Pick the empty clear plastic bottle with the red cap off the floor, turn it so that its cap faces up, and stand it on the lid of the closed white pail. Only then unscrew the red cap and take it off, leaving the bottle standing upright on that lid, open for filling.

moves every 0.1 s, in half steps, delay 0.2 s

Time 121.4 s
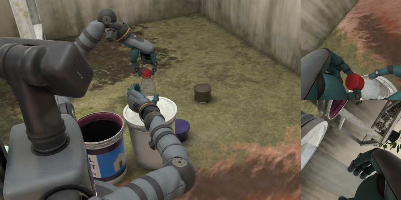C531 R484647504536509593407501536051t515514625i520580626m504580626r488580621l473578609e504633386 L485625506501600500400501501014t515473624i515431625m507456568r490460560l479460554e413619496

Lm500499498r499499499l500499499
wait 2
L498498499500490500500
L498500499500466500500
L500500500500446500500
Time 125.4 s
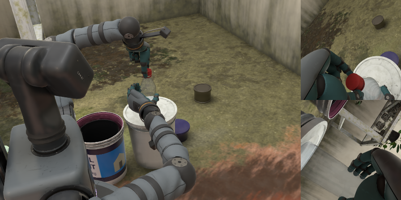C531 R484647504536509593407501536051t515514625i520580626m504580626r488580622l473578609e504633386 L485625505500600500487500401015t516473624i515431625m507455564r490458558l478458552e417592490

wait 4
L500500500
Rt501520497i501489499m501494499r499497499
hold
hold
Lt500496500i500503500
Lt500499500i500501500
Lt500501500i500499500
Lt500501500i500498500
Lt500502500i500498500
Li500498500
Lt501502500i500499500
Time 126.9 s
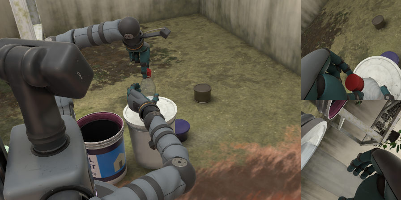C531 R484647504536509593407501536051t515514625i521580626m504580626r487580621l473578609e504633386 L485625505500600500487500401018t515475624i515430625m507455564r490458558l478458552e417592490

Li500501500
Li500501500m500500501
Lt500502500i500499500m500501505r500501504l500502503
Lt500502500i500498500m500501507l500501503
Lt500502500m500501507l501502505
Li500498501m500500505r500500502l501501504
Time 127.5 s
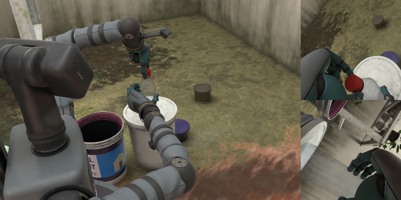C531 R484647504536509593407501536051t515514625i521580626m504580626r487580621l473578609e504633386 L485625505500600500487500401021t515478624i515429625m507456567r490459560l478460554e417592490

Lr500500502
Li500499500r500500502l500500502
Lm500500501r500500502
Lr500500502l500500501
Lr500500502
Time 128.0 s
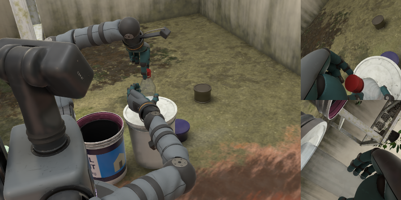C531 R484647504536509593407501536051t515514625i521580626m504580626r487580621l473578609e504633386 L485625505500600500487500401023t515479624i515426625m507456574r490459564l478461559e417592490

Lt500495500i500504500
hold
Lt500495500i500504500
Lt500495500i500504500
Lt500501500i500504500
Li500504500
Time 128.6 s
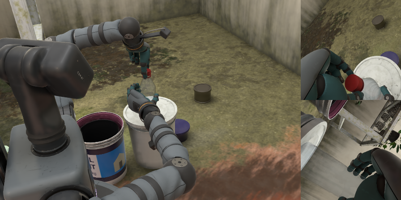C531 R484647504536509593407501536051t515514625i521580626m504580626r487580621l473578609e504633386 L485625505500600500487500401017t515475625i515430625m507456574r490459566l478461559e417592490

Lt500496499i500502499
Lt500490498i500506498m500500497r500500497l501500498
Rr501497500
Li501505499m500500497r500500497l501500497
Lm500500497r500500497
Lm500500497l500500498
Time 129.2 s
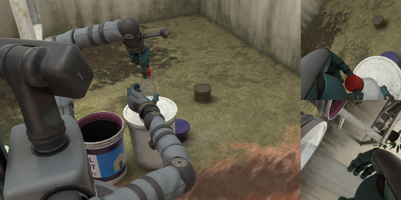C531 R484647504536509593407501536051t515514625i521580626m504580626r487580621l473578609e504633386 L485625505500600500487500401015t515474624i515433625m507456572r490459564l479461558e417592490

Lm500500497r500500497l500500498
hold
Lm500500497r500499497l501499498
hold
hold
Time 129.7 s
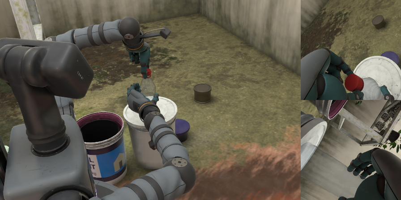C531 R484647504536509593407501536051t515514625i521580626m504580626r487580621l473578609e504633386 L485625505500600500487500401015t515474624i516432625m507456568r490460560l479461555e417592490

L498498499500494500500m500499498r500499499l500499499
L498498499500482500500
L501498498500472500500
L501498498500470500500
